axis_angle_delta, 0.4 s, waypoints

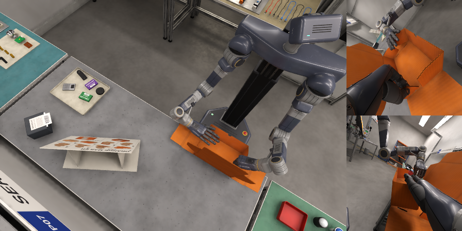R 430 -131 37, -14 47 -87, 9 88 46, 30, tips 55 104 75, 26 144 96, 4 154 102, -17 145 97, -39 121 88. L 503 121 65, 22 0 -98, -1 100 0, 0, tips 16 -38 123, 21 -50 125, 4 -50 125, -11 -50 120, -28 -49 109. Base. Camera 925 -118 1183, -39 -19 -90, -55 84 5

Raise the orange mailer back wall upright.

right position: 2.5 1.3 -2.4; rotation: -0.91 -0.40 0.05 0.3; gripper: 2.9; thumb: -0.1 0.1 0.0; index: 0.0 0.0 0.1; middle: 0.0 0.0 0.0; ring: 0.0 0.0 0.0; little: 0.0 0.2 -0.3
left position: -0.3 0.2 -0.9; rotation: -0.01 0.75 0.66 0.8; thumb: 0.9 -3.8 -2.3; index: -0.3 2.5 -1.3; middle: 0.0 0.8 -0.4; ring: 0.0 0.4 -0.2; little: 0.1 0.1 -0.1
base: 0.0 0.0 0.0
